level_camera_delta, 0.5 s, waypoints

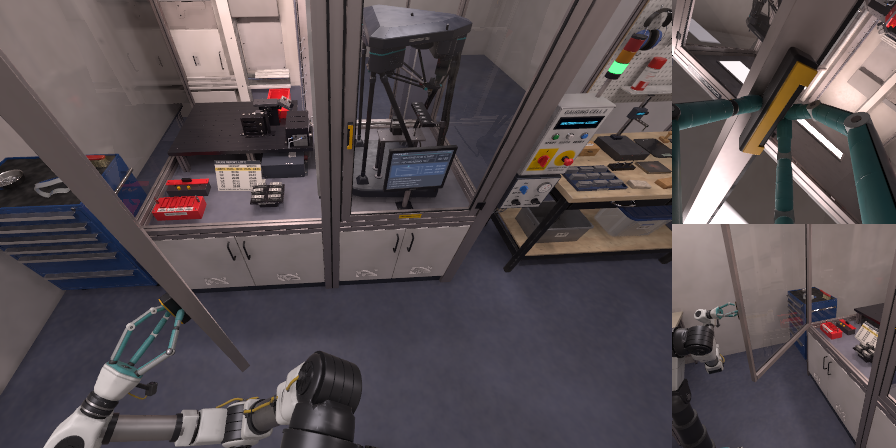R -406 660 303, 41 -18 89, -91 0 42, 11, tips 0 -30 196, 4 1 199, -2 2 199. Base. Head -80 49. Camera 1294, 0 75 66, 100 0 0

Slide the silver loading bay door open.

R503501499500498500505t500497500i501501500m498501500 B500500500 E501500
